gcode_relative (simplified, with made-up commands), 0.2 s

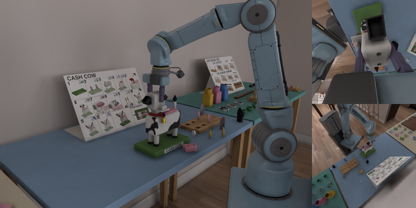R 462 -18 218, 0 -1 -100, 90 -43 0, 47. Base. Camera 191 893 461, 29 -92 -27, -95 -31 2

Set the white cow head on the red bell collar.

G91 G1 X-0.1 Y0.0 Z-7.9 A0.0 B0.0 C0.0 S37.5
